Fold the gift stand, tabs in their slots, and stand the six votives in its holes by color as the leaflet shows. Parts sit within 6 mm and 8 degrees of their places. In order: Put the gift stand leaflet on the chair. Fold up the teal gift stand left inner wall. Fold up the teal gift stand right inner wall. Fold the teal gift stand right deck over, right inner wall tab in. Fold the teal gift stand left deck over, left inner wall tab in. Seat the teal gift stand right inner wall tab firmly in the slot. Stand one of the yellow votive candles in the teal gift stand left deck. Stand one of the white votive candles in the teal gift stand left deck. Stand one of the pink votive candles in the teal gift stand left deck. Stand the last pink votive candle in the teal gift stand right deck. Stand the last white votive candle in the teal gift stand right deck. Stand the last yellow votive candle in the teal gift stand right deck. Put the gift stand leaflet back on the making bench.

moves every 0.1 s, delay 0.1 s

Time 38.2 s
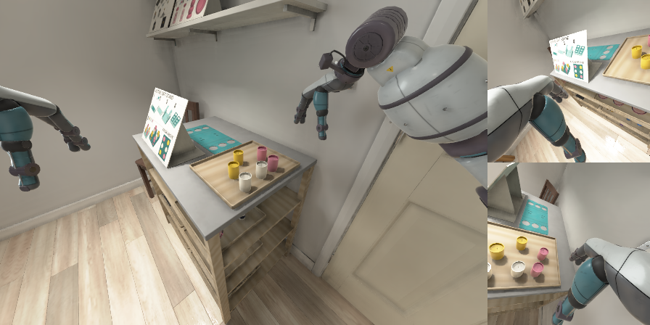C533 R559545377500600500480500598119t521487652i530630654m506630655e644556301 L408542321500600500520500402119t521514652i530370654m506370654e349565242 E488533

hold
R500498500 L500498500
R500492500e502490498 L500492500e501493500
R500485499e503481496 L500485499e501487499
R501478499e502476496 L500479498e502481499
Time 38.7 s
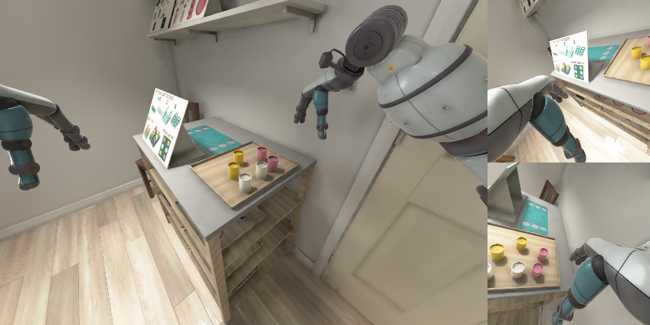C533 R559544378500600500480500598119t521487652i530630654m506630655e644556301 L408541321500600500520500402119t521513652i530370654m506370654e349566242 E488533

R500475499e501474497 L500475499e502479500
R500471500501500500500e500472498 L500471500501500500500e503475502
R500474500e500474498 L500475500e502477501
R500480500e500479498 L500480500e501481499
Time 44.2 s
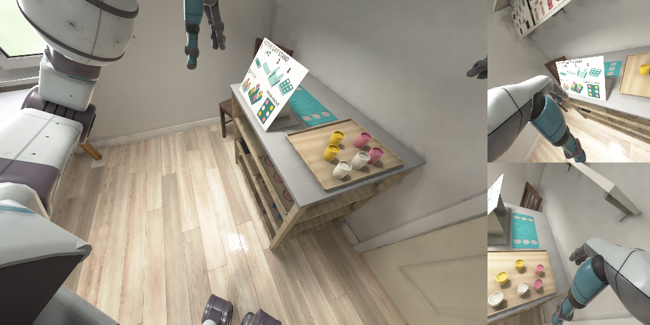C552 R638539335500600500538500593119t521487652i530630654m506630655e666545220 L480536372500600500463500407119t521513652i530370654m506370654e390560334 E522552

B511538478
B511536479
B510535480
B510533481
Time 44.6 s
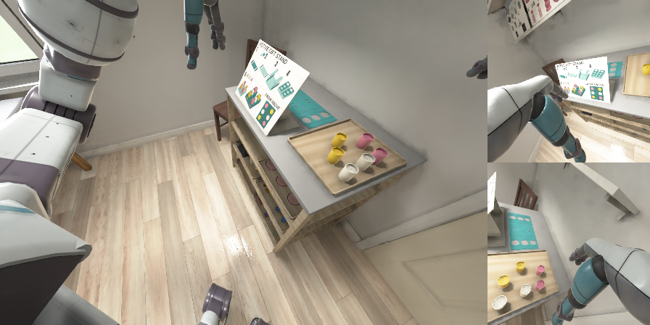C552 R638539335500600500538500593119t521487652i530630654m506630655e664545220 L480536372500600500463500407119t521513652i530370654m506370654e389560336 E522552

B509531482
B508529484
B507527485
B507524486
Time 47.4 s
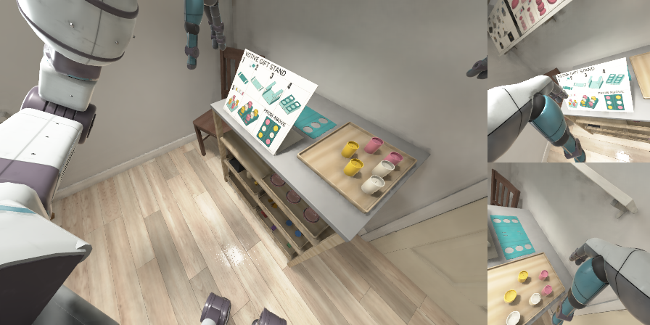C552 R638539335500600500538500593119t521487652i530630654m506630655e665545220 L480535372500600500463500407119t521514652i530370654m506370654e390561334 E522552

B515535480
B516536479
B516537479
B516538479
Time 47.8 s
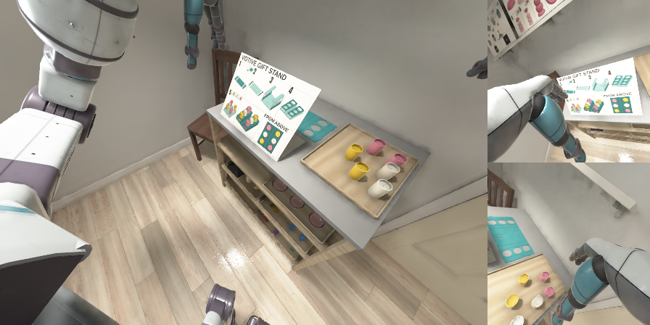C552 R638539335500600500538500593119t521487652i530630654m506630655e664545220 L480536372500600500463500407119t521513652i530370654m506370654e389561336 E522552

B517539478
B517539478
B517539478
B518540478
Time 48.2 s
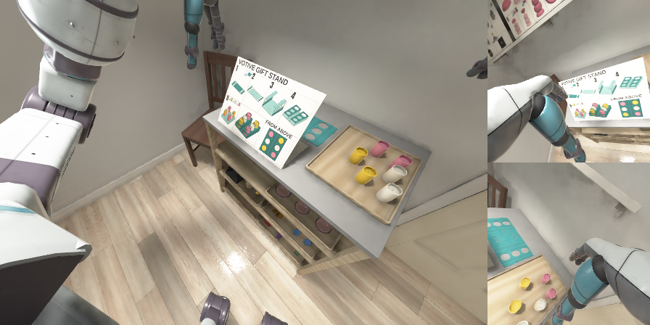C552 R638539335500600500538500593119t521487652i530630654m506630655e664545220 L480536372500600500463500407119t521513652i530370654m506370654e389561336 E522552

B518540477
B517540477
B517540477
B517540478
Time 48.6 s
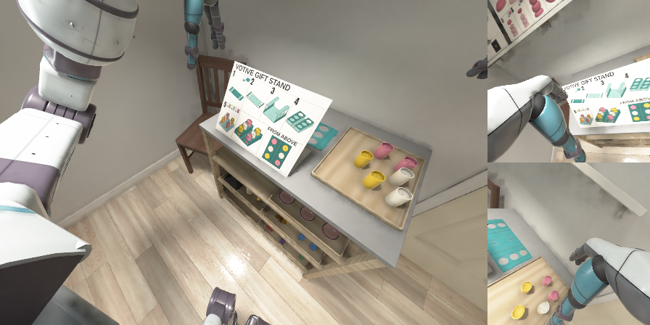C552 R638539335500600500538500593119t521487652i530630654m506630655e666545220 L480536372500600500463500407119t521513652i530370654m506370654e390561333 E522552

B517539478
B517538478
B517538479
B516537480
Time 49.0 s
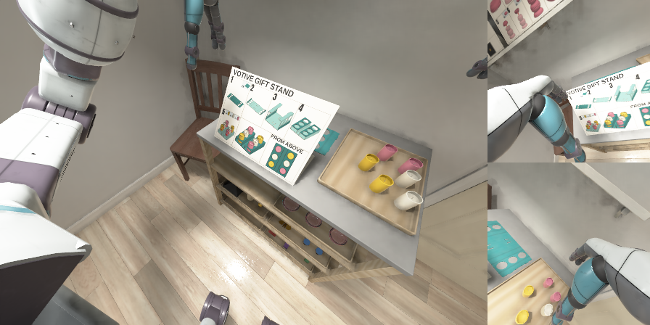C552 R638539335500600500538500593119t521487652i530630654m506630655e664545220 L480536372500600500463500407119t521513652i530370654m506370654e389561336 E522552

B515536480
B515535480
B515533481
B514532482
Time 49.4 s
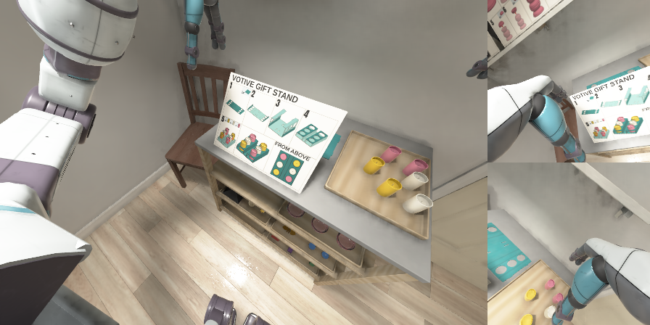C552 R638539335500600500538500593119t521487652i530630654m506630655e666545220 L480536372500600500463500407119t521514652i530370654m506370654e390561334 E522552

B513531483
B512529483
B511527484
B511526486
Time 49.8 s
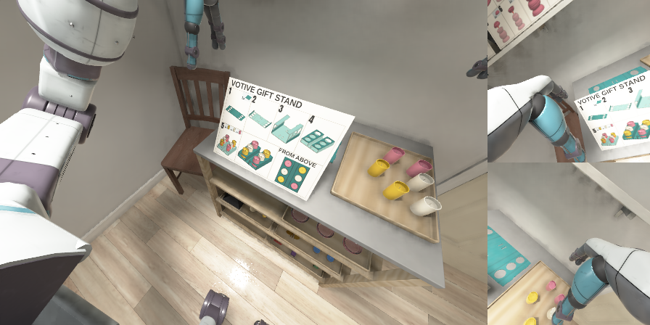C552 R638539335500600500538500593119t521487652i530630654m506630655e664545220 L480536372500600500463500407119t521513652i530370654m506370654e390561336 E522552

B510524487
B509521488
B508519489
B508517490
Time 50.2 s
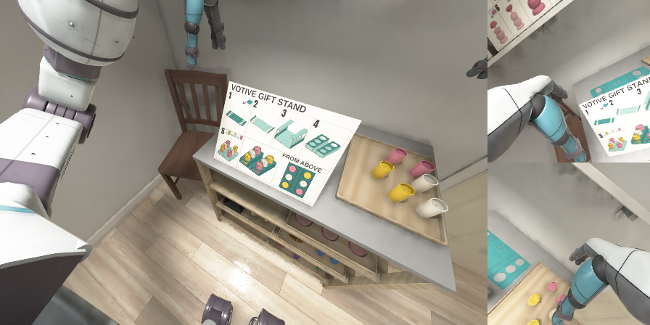C552 R638539335500600500538500593119t521487652i530630654m506630655e665545220 L480536372500600500463500407119t521513652i530370654m506370654e390560335 E522552

B507515491
B505513493
B504511494
B503509495
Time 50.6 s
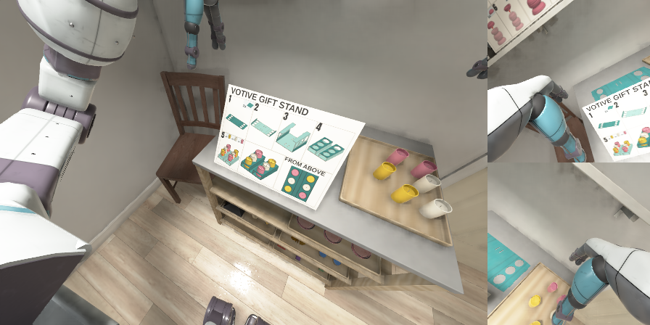C552 R638539335500600500538500593119t521487652i530630654m506630655e664545220 L480536372500600500463500407119t521513652i530370654m506370654e389561336 E522552

B503506497
B502503499
hold
hold
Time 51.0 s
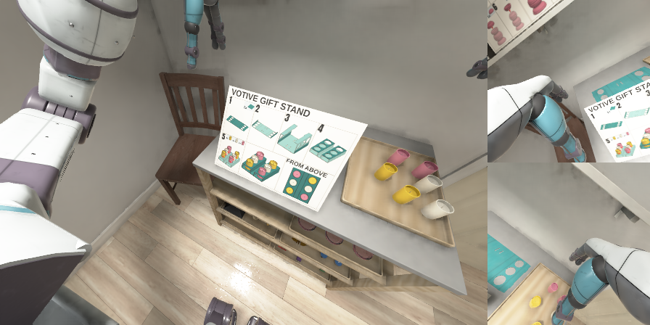C552 R638539335500600500538500593119t521487652i530630654m506630655e664545220 L480536372500600500463500407119t521513652i530370654m506370654e389561336 E522552

hold
hold
hold
hold
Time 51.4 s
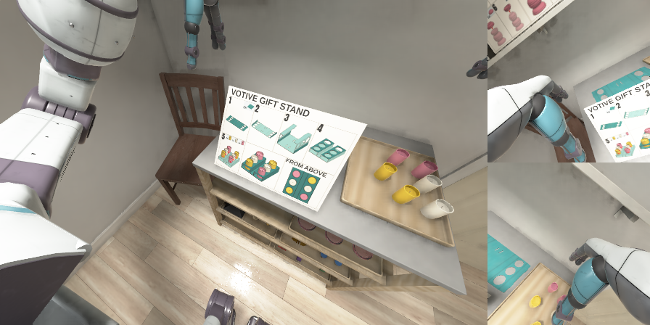C552 R638539335500600500538500593119t521487652i530630654m506630655e664545220 L480536372500600500463500407119t521514652i530370654m506370654e389561336 E522552

hold
hold
L521502500496501502500t500499500i500501500m500501500e510485510
L542505500492502504500t500496501i500504501m500504500e519469518
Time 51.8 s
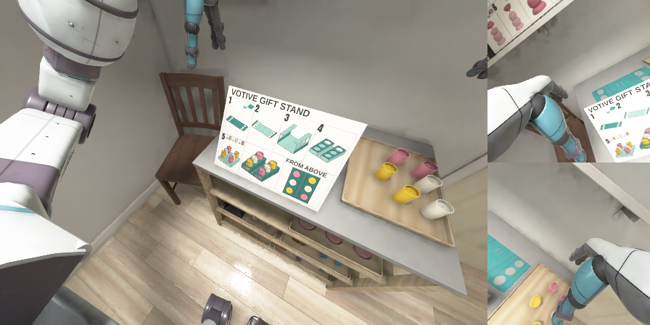C552 R638539335500600500538500593119t521487652i530630654m506630655e664545220 L481536372500600499462499407119t521514652i530371654m506370654e389561336 E522552

L552508502490503505500t500493501i500507501m500508500e524464520
L551509503490503504500t500491501i500509501m500510500e526465518
L549509502491503504500t500490500i500509500m500510500e528466517
L547508501491503504500t500490500i500509500m500510500e528464515
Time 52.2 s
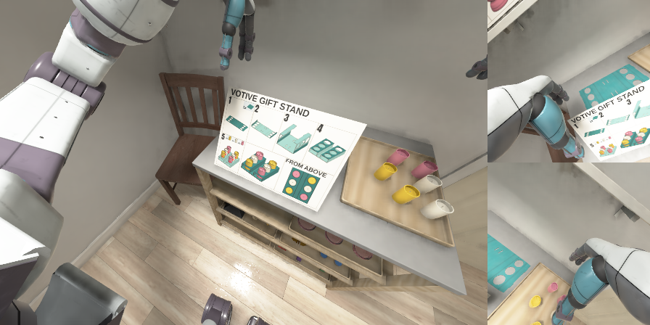C552 R638539335500600500538500593119t521487652i530630654m506630655e664545220 L502539372491598484459482410104t522504653i530381655m506380654e399546344 E522552

L547508500491503503500t500490500i500510500m500510500e530464513
L548509500491503503500t500490500i500510500m500511500e532463511
L548510501490503504500t500489500i500510500m500511500e533461509
L547510500490502504500t500489500i500510500m500511500e538464508
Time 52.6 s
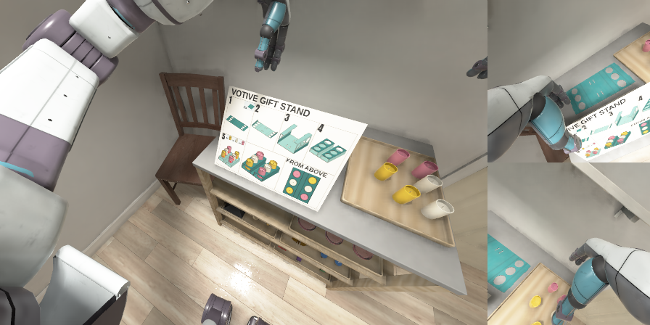C552 R638539335500600500538500593119t521487652i530630654m506630655e664545220 L525544371482593469457464417074t522490653i530395655m506395654e418526351 E522552

L542515494491502503500t500490500i500510500m500510500e536482507
L535521488493501502500t500490500i500511500m500510500e531498506
L523522485495500502500t500493500i500505500m500505500e519507504
L511519485497500501500t500498500i500504500m500504500
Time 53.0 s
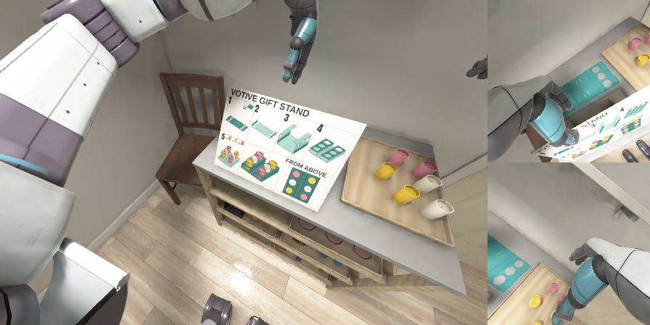C552 R638539335500600500538500593119t521487652i530630654m506630655e664545220 L539550368477588459458453422051t522478653i530407655m506407654e429522353 E522552

L504510491t500502500m500501500
Lt500497499i500505499m500502499
Lt500499500i500500499m500501500
L500500500t500498500i500501500
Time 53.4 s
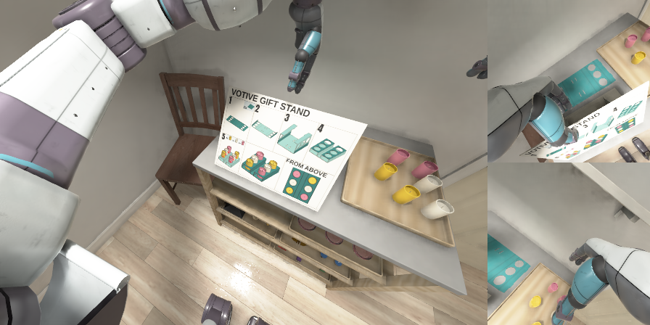C552 R638539335500600500538500593119t521487652i530630654m506630655e664545220 L541554364477588458458452423046t522476653i530411654m506409654e432524354 E522552

L500502499i500501500
L498513492499501500500t500496500i500503500m500504500
L496525484i500501500m500501500
L493530483t500488498i500507499m500504499
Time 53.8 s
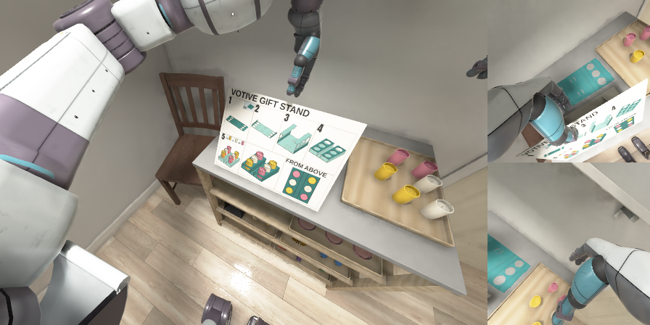C552 R638539335500600500538500593119t521487652i530630654m506630655e664545220 L540560361476587457457451424041t522473653i530412654m506412654e430527354 E522552

L493526487t500499500i500502500m500502500
L495519490t500498500i500503500m500504500
L498512494t500499501i500502501m500504501
L500506497i500503500m500504500
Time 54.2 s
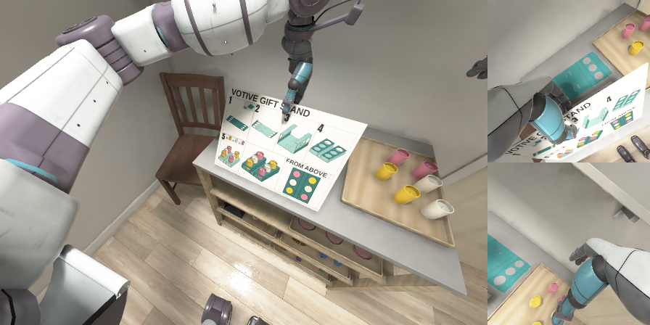C552 R638539335500600500538500593119t521487652i530630654m506630655e664545220 L538568356476587458457451424032t522469653i530416654m506416654e427532354 E522552

L500502499t500497500i500504500m500505500
Lt499496500
Li500504500m500505500
Lt500496500i500504500m500505500
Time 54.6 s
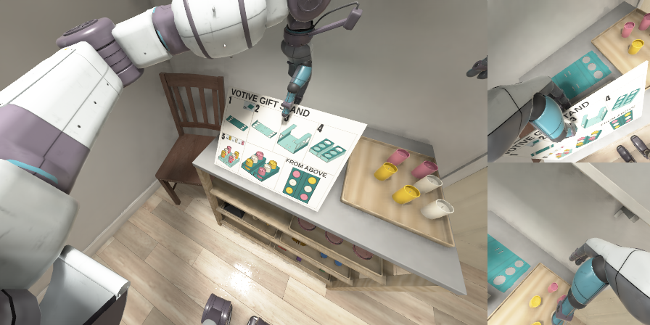C552 R638539335500600500538500593119t521487652i530630654m506630655e664545220 L538569356476587457457451424024t521465653i530420654m506420654e426533354 E522552

Lt500496500i500504500m500505500
Lt500496500i500504500m500505500
Lt500496500i500505500m500505500
Lt500496500i500505500m500505500
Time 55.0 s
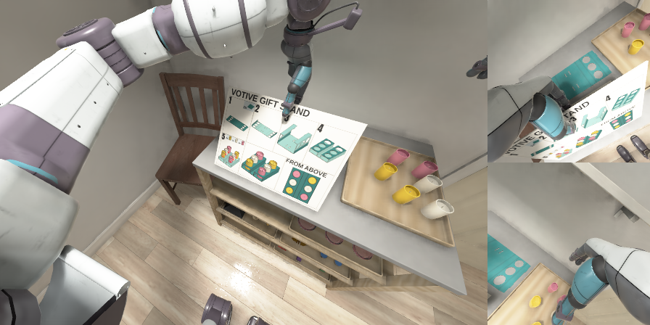C552 R638539335500600500538500593119t521487652i530630654m506630655e664545220 L538569356476587457457451424014t521460653i530425655m506427655e426533354 E522552

Lt500496500i500505500m500505500
Lt500496500i500505500m500501500
Lt500496500i500505500
Lt500496500
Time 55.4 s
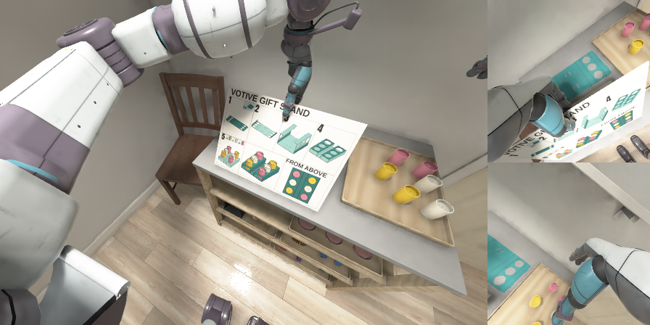C552 R638539335500600500538500593119t521487652i530630654m506630655e664545220 L538569356476587457457451424003t522455653i530432655m506430655e426533354 E522552

Lt500496500i500500499m500499500
Lt500496498i500504498m500502499
Lt501486495i500512496m500506498
Lt502478491i499520493m500509496
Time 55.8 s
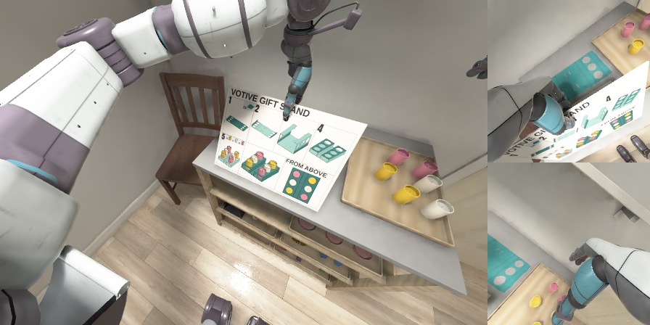C552 R638539335500600500538500593119t521487652i530630654m506630655e664545220 L538569356476587457457451424000t522452652i530433655m506432654e426533354 E522552

Lt503474489i499521491m500509496
Lt503473489
hold
hold
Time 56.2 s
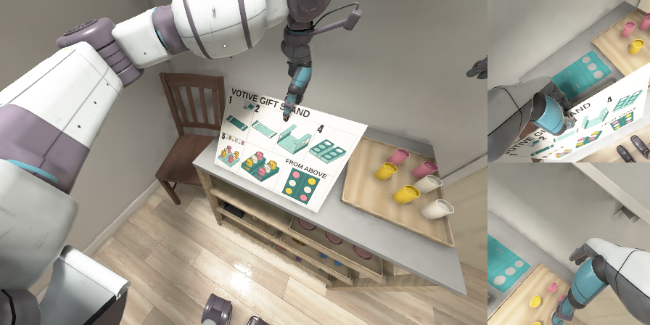C552 R638539335500600500538500593119t521487652i530630654m506630655e664545220 L538569356476587457457451424000t522452653i532435655m505433654e426533354 E522552

L499496499
L498493498
L498488498
L499485498500500500500e501490500
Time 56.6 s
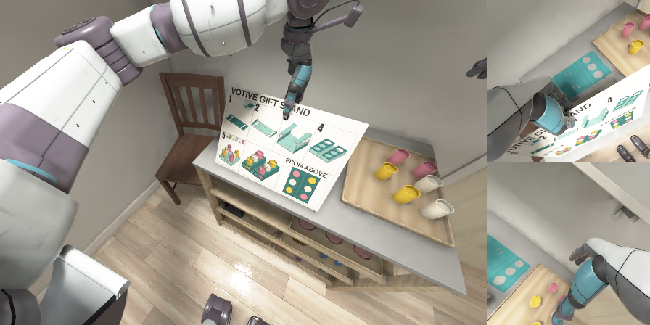C552 R638539335500600500538500593119t521487652i530630654m506630655e664545220 L537566355476587457457451424000t522452653i532435655m505433654e426532353 E522552

L499480498e502488500
L499478498e502489500
L499485499e502493500
Le501496500
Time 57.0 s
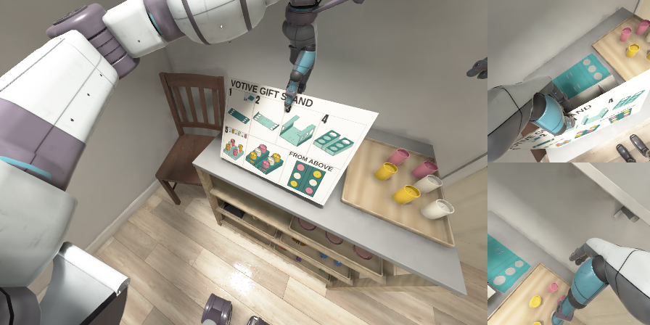C552 R638539335500600500538500593119t521487652i530630654m506630655e664545220 L537559355477588458457452424000t522452653i532435654m505433654e426527353 E522552

hold
hold
L493497504
L484495508
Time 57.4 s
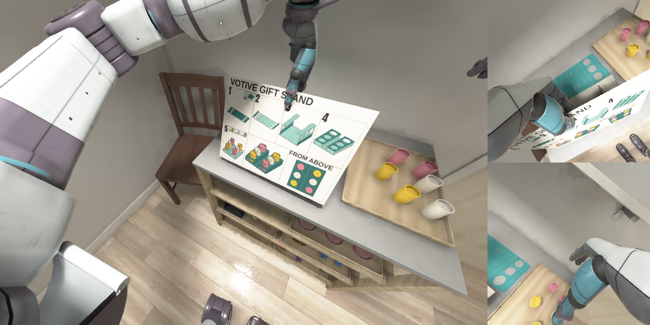C552 R638538335500600500538500593119t521487652i530630654m506630655e664545220 L535558355476587458457452424000t522452653i532435654m505433654e425527353 E522552

L471495515499498500500
L461497521499497500500
L456499525500496500500e463501489
L456499525500496501500e464499488
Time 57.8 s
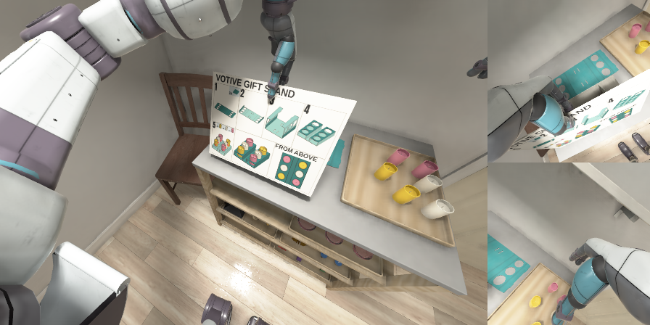C552 R638539335500600500538500593119t521487652i530630654m506630655e664545220 L520557364478587457460451422000t522452653i532435654m505433654e412528350 E522552

L456498525500496501500e465500487
L456498525500496501500e468502487
L457498525500496500500e468502486
L457499526500496500500e471501486
